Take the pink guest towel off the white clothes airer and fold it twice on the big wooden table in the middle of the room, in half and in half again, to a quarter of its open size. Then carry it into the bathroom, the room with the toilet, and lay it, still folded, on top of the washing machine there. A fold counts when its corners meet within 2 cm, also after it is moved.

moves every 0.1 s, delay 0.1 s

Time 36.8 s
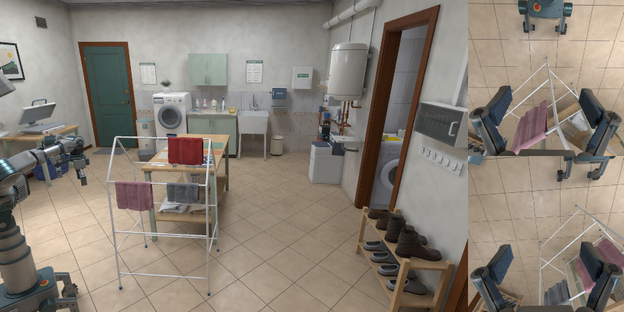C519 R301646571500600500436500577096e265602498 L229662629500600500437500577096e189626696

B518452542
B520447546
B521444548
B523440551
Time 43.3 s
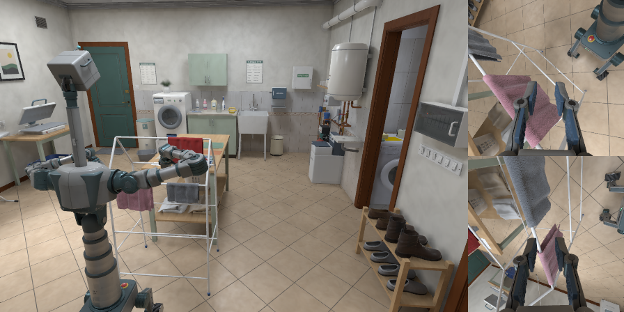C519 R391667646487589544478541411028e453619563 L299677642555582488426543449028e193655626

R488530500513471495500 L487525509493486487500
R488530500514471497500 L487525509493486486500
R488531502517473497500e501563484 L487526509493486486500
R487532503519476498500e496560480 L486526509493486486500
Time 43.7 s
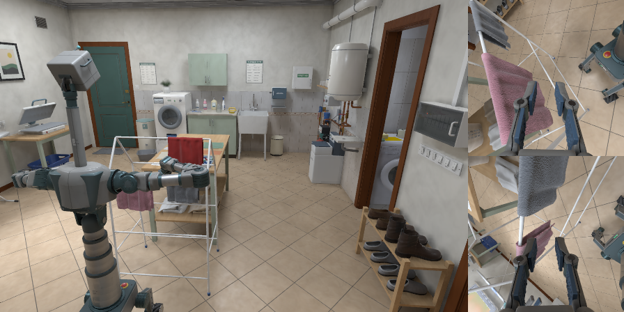C519 R385683646473580554525560424028e456639560 L293690647575566495451549428028e183661611

R487533504522478500500e491557474 L485527510493485485500
R487532506525481501500e488547474 L485528510493485485500
R487533507527484501500e488537479 L485529511493484485500
R487534507528488501500 L484529512492484485500
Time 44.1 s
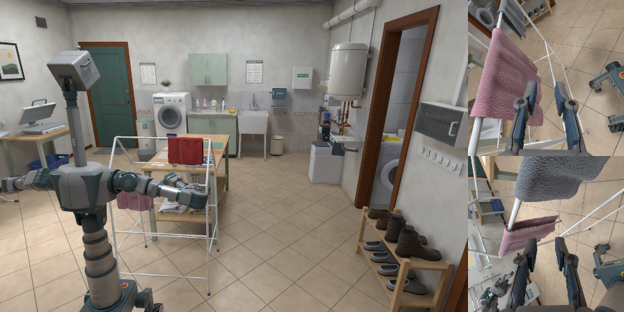C519 R380698649454560565546579460028e452663549 L287703651587548506480548414028e177665598

R488534507530496500500 L484529511492484485500
R488534508531503499500 L484529511492483484500
R488533507530506498500 L484529510493484484500
R488532507529506497500 L484528510493485485500
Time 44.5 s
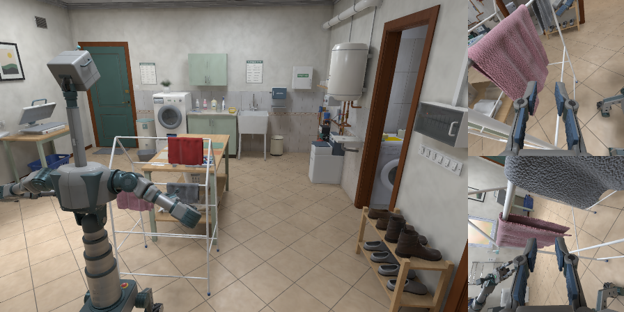C519 R374713653448528581549587502028e441686540 L280717657593529524512537408028e177674589

R488530506527502491500 L486525510493486487500
R490525505523497484500 L489521508494488489500
R493522504520493479500e503504523 L491518507495489490500
R494521503518491476500e508499526 L491517506496490491500
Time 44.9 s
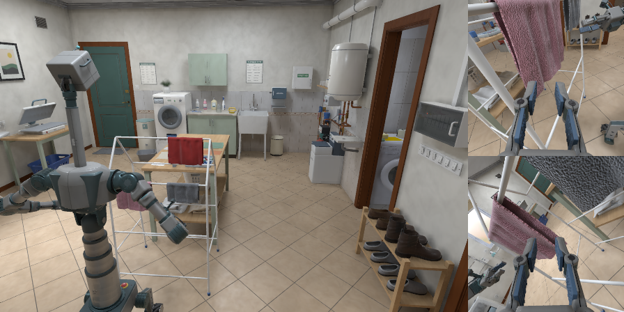C519 R369727655452500588561572534028e426702539 L274728661590514541537522410028e183688579

R494520503517490474500 L491516506496491491500
R493519503517490474500 L491515506496491491500
R493519503517490476500 L492515505496491491500e515518490
R494518503516491478500 L492515505496491492500
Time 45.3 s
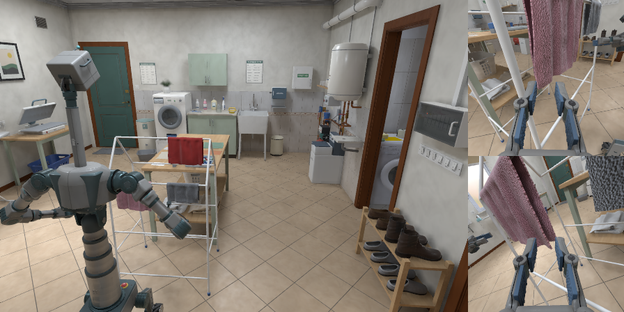C519 R366735657440497580574538556028e429702549 L270736664586506551550511414028e190698572

R496512502511494483500 L494510504497493495500
R497507500506496490500 L497505502498496497500
R499503499503498495500 L498501500
hold
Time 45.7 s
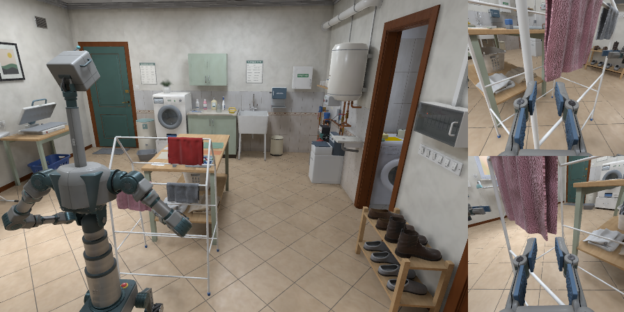C519 R363743658431500572572502569028e428703555 L267742666579501561561500421028e194703569

hold
hold
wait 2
R500497499 L501497499
R500496499
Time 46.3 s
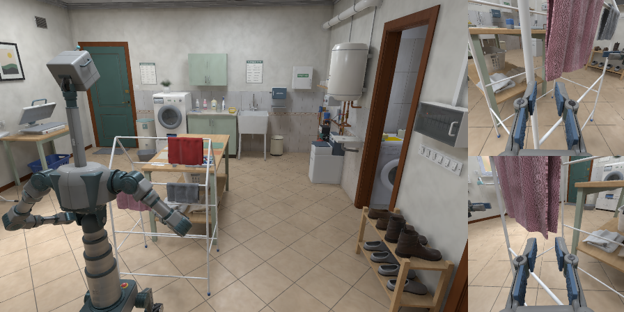C519 R363743658430501572572500570028e428703555 L267742666579501561561500421028e194703569

hold
hold
hold
R497501502500499500500
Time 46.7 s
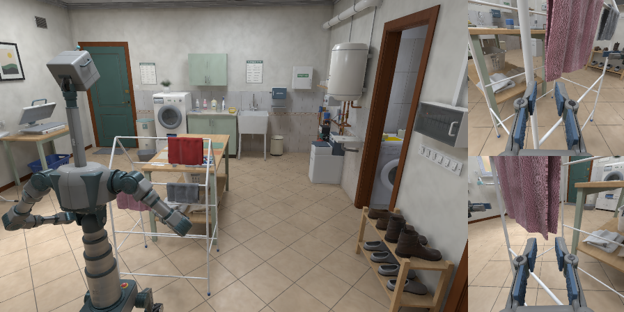C519 R363742658430501572572500570028e429703555 L267742666579501561561500421028e194703569

R493503507500498500497
R487506515500496501500
R482509521500494501500
R479508522500493500500
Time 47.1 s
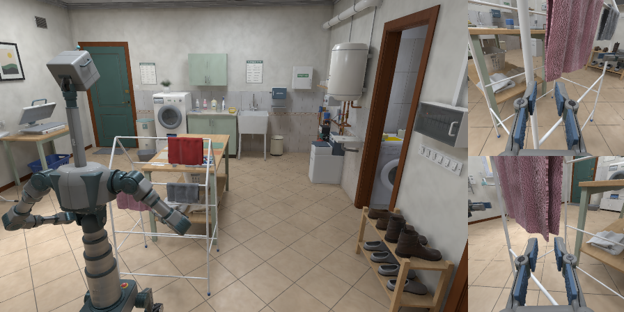C519 R359745663427500568568501573025e427705560 L267742666579501561561500421028e194703569

R480506520500495500500
R483503516500497500500
R484500513
R486499511
